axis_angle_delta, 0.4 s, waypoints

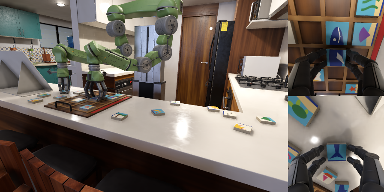R 435 -368 978, 0 0 -100, -73 -68 0, 60, tips 18 -38 147, 18 38 147, -18 38 146, -18 -37 146. L 487 -51 987, 0 0 -100, 0 100 0, 47, tips 19 32 146, 18 -31 146, -18 -31 146, -18 32 147. Base. Camera 1122 546 1225, -87 -42 -26, -44 90 2

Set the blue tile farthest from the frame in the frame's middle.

right position: -0.1 -0.2 -0.1; gripper: 5.0; thumb: 0.0 0.5 0.0; index: 0.0 -0.5 0.0; middle: 0.0 -0.5 0.0; ring: 0.0 0.5 0.0
left position: -0.1 -0.2 -0.1; rotation: 0.46 0.36 -0.81 0.1; gripper: 3.3; thumb: 0.0 -0.1 -0.1; index: 0.0 0.2 -0.1; middle: 0.0 0.2 -0.1; ring: 0.0 -0.2 -0.1
base: 0.0 0.0 0.0
